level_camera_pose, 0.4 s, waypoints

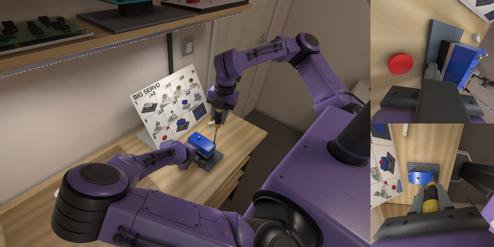R 127 424 485, 0 100 1, 88 1 -47, 30. L 49 634 459, 42 77 48, 52 -64 57, 0. Base. Camera 1523, 0 68 73, 100 -1 0
R532606371500600501588501453030 L512658365542577548552436557000 B500500500

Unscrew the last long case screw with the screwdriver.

R532607371500600500580500560020 L512659365542577547552437558000
